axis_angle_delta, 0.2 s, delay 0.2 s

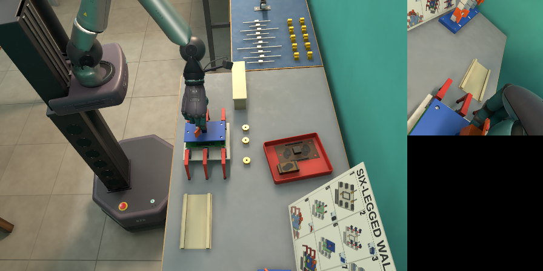R 414 -283 153, -1 -1 -100, -18 -98 2, 7, tips 15 30 124, 15 60 126, 6 45 63, -10 43 55, -22 41 51. Base. Camera 426 -919 972, -2 58 -81, 98 -13 -12

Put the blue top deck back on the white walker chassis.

position: 0.0 0.0 -0.9; gripper: 0.0; thumb: 0.1 1.2 -0.3; index: 0.1 -1.1 -0.4; middle: 0.0 0.0 0.0; ring: 0.0 0.0 0.0; little: 0.0 0.0 0.0
base: 0.0 0.0 0.0
